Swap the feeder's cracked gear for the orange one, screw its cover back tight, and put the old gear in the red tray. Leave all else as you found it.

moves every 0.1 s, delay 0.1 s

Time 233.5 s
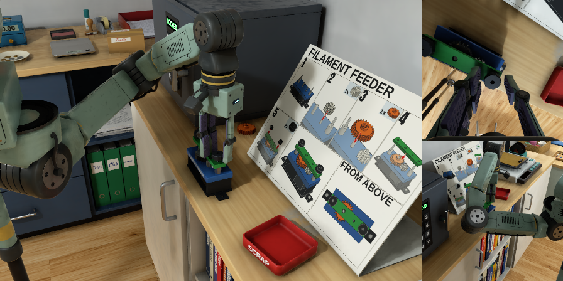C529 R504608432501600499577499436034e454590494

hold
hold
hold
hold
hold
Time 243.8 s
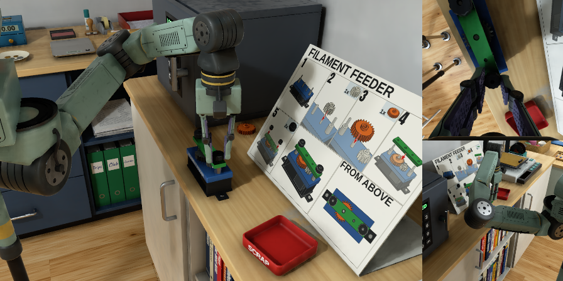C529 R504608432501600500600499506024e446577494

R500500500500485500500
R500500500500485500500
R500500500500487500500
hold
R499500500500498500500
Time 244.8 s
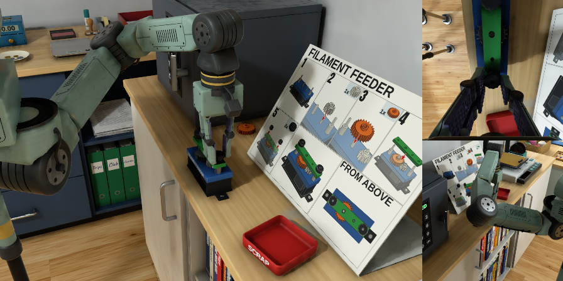C529 R504608432501600500592500538024e443572494

R499500500500460500500
R500500500500461500500
R500500500500460500500
R500500500499460500500
R499500500499461500500
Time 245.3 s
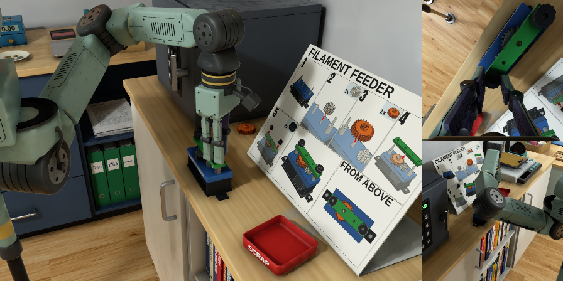C529 R504608432500600500546500589024e437561490

R500500500500500500500
hold
hold
hold
hold
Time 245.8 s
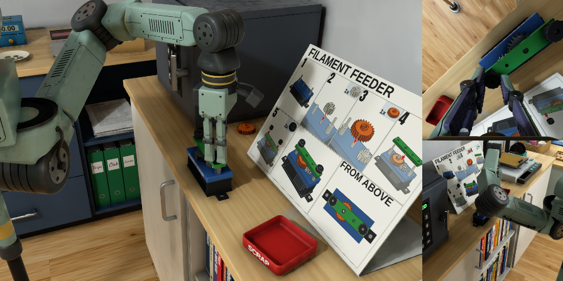C529 R504607432500600500532500595024e435559490

R500500500500500500515
R500500500500500500514
hold
hold
hold
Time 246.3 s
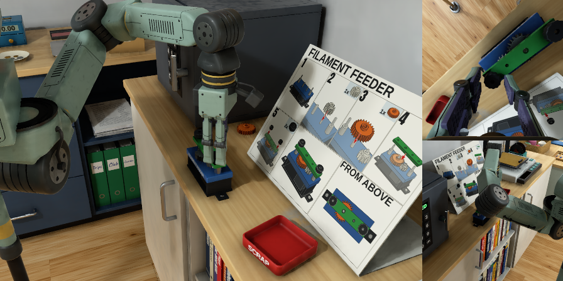C529 R504608432500600500532500595038e435559490

hold
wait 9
Re509515506
Re517529511
Re520535511
Re521534508
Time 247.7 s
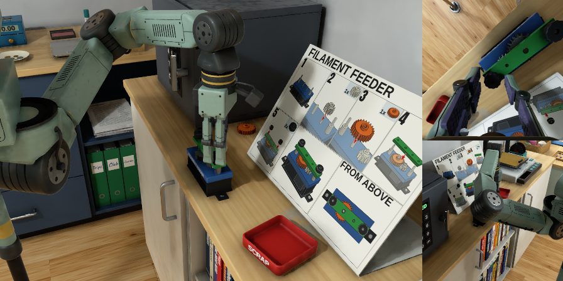C529 R504607432501600500532500595038e439565492

Re522534505
Re522533503
Re518527501
hold
hold
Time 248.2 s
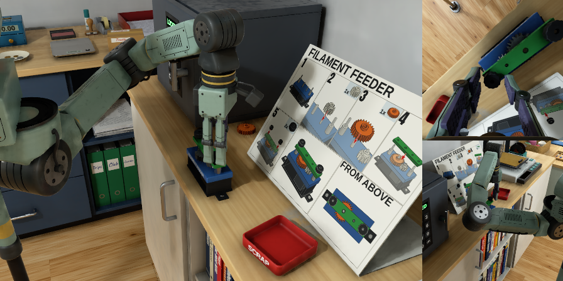C529 R504608432501600499532500595038e450583495

hold
hold
R500500500500504500500
R500500500500515500500
R500500500500525500500
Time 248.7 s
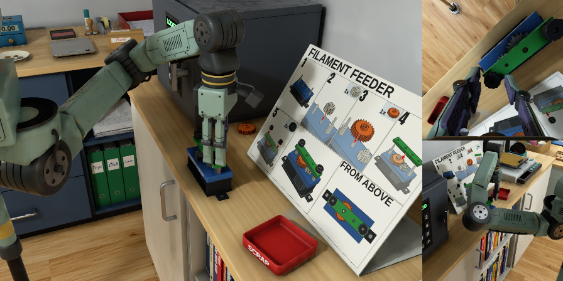C529 R504607432501600500537500593038e450583495

R500500500500528500500
R499500500500528500500
R499500500500527500500
R500500500501528500500
R500500500501528500500
